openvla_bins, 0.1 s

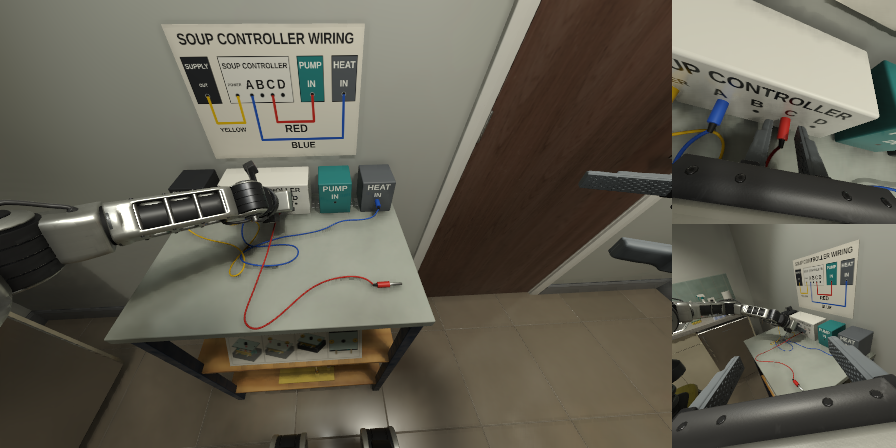R 299 -15 242, -89 -20 40, 43 -65 62, 110. L -157 -49 635, 4 -1 100, 99 -13 -4, 30. Base. Camera 1306, 0 -71 -70

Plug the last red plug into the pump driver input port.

128 128 128 128 128 128 255 128 128 124 128 128 128 69 128 128 128
